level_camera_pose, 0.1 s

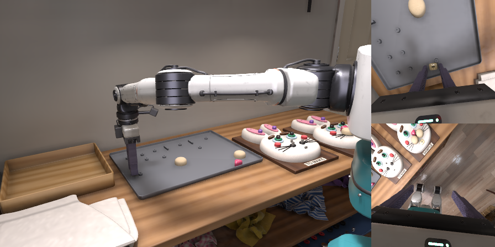R 672 147 792, 0 100 0, 90 0 -45, 128. L -190 451 854, 0 100 0, 32 0 -95, 38. Base. Camera 1238, -1 33 95, 100 3 0
R668537448500600500590500455128 L452613464500600500532500405038 B500500500

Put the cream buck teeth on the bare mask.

L452615463500600500532500405032
